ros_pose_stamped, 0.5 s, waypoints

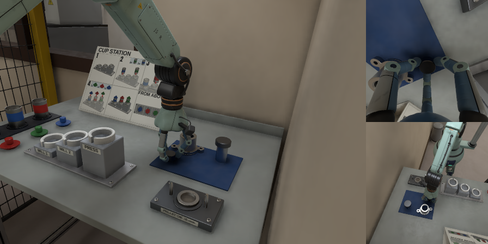R 519 -145 882, 0 0 -100, -44 90 0, 29, tips 0 -22 147, 20 12 147, -19 11 146. Camera -54 -390 1259, 86 32 -40, 36 -93 5
pose: {position: {x: 0.5192, y: -0.1448, z: 0.8818}, orientation: {x: -0.223, y: 0.975, z: 0.001, w: 0.001}}
gripper: {position: 0.0294}
thumb: {thumb_x: 0.0000, thumb_y: -0.0224, thumb_z: 0.1466}
index: {index_x: 0.0205, index_y: 0.0124, index_z: 0.1466}
middle: {middle_x: -0.0188, middle_y: 0.0110, middle_z: 0.1459}

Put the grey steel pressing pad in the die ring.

pose: {position: {x: 0.5190, y: -0.1452, z: 0.8899}, orientation: {x: -0.223, y: 0.975, z: 0.001, w: 0.001}}
gripper: {position: 0.0144}
thumb: {thumb_x: 0.0000, thumb_y: -0.0130, thumb_z: 0.1426}
index: {index_x: 0.0094, index_y: 0.0033, index_z: 0.1416}
middle: {middle_x: -0.0088, middle_y: 0.0050, middle_z: 0.1419}
